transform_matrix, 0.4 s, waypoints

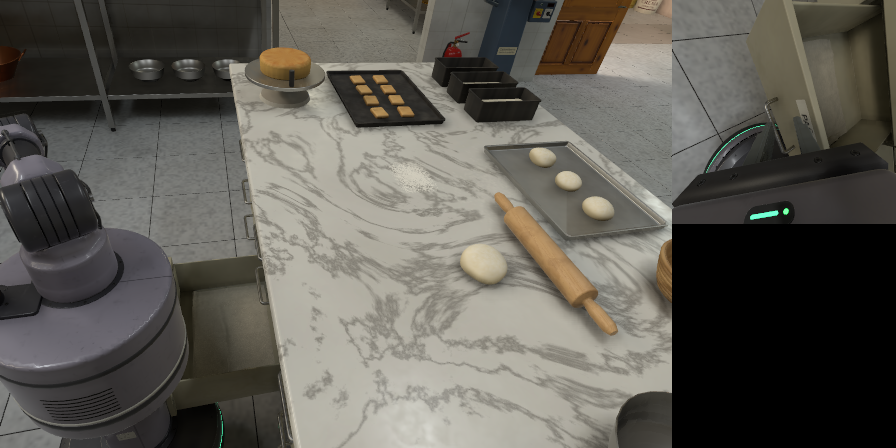R 267 -28 461, -1 -54 -84, -10 -84 54, 34. Camera -628 -283 1533, 72 -24 -65, -25 -97 9
matrix: 0.995 -0.096 -0.009 0.267 -0.085 -0.837 -0.541 -0.028 0.044 0.539 -0.841 0.461; gripper: 0.034

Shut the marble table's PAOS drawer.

matrix: 1.000 0.002 0.004 0.254 0.004 -0.819 -0.573 -0.034 0.003 0.573 -0.819 0.387
